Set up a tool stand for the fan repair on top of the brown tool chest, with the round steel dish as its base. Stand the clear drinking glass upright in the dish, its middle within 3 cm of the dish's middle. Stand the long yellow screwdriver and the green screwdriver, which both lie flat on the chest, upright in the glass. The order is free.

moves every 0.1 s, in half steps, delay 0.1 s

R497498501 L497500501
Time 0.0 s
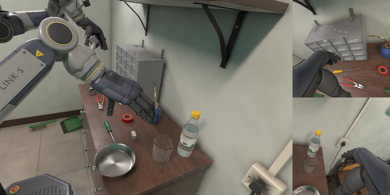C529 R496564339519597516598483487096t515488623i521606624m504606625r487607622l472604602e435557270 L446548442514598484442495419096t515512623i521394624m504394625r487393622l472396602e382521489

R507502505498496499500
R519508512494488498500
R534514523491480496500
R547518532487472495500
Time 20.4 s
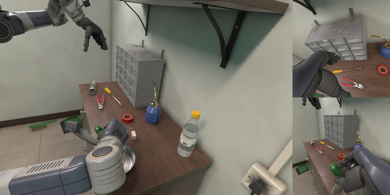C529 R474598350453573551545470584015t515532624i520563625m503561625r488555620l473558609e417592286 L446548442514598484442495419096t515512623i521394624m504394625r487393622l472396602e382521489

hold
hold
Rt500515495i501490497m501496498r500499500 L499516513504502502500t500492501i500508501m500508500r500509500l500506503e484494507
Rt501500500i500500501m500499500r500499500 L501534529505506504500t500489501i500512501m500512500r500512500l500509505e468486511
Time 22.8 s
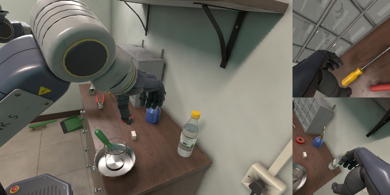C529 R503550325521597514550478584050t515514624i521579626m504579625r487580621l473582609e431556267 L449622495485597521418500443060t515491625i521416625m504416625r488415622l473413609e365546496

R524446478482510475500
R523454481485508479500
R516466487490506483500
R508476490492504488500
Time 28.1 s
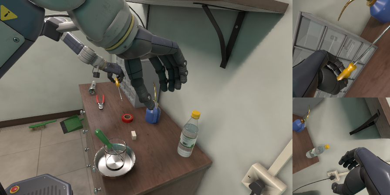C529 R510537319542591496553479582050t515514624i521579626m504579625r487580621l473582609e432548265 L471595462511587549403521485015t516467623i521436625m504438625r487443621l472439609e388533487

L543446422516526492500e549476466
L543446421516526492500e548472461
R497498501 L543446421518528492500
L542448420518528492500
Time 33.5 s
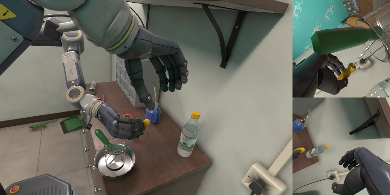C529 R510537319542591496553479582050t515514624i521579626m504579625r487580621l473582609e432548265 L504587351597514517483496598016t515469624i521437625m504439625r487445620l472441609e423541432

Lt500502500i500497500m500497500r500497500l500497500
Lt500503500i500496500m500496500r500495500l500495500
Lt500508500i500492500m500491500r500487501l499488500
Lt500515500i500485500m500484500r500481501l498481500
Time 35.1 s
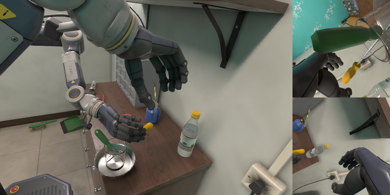C529 R510537319542591496553479582050t515514624i521579626m504579625r487580621l473582609e432548265 L504587351597514517483496598062t515492624i521415625m503414625r487414622l472412609e423541432

L467494497e501488498
L447486493
L429476493
L429460499
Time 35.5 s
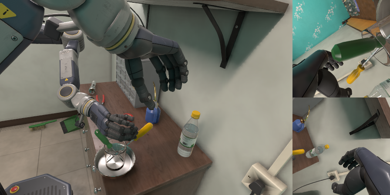C529 R510537319542591496552479582050t515514624i521579626m504579625r487580621l473582609e432547265 L493584349598514517483496599062t515492624i521415625m503414625r487414622l472412609e423537434

Re503500499 L439436507e497450518
L450420516e494434519
L458416519
L462418519
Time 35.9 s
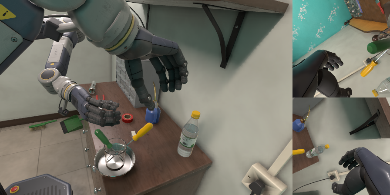C529 R510537319542591496553479582050t515514624i521579626m504579625r487580621l473582609e432547265 L482569352598514517483496599062t515492624i521415625m503414625r487414622l472412609e421525439

L467430517
L475444514e487454512
L481458510
L487474505
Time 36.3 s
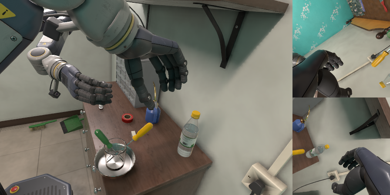C529 R510537319542591496552479582050t515514624i521579626m504579625r487580621l473582609e432547265 L477557354598514517483496599062t515492624i521415625m503414625r487414622l472412609e419517443

L494488504
hold
hold
hold
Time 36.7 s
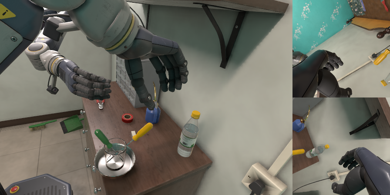C529 R510537319542591496553479582050t515514624i521579626m504579625r487580621l473582609e432547265 L476555355597514517483496598062t515492624i521415625m503414625r487414622l472412609e418514444

hold
hold
hold
hold
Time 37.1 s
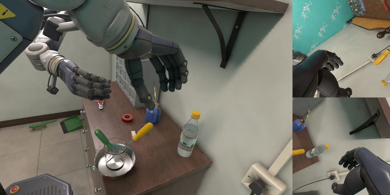C529 R510537319542591496553479582050t515514624i521579626m504579625r487580621l473582609e432547265 L476555355597514517483496598062t515492624i521415625m503414625r487414622l472412609e418514444

hold
hold
hold
hold
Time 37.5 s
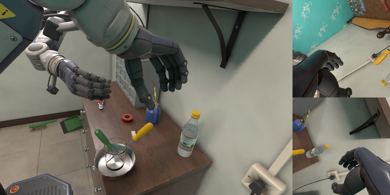C529 R510537319542591496552479582050t515514624i521579626m504579625r487580621l473582609e432547265 L476555355597514517483496598062t515492624i521415625m503414625r487414622l472412609e418514444

done
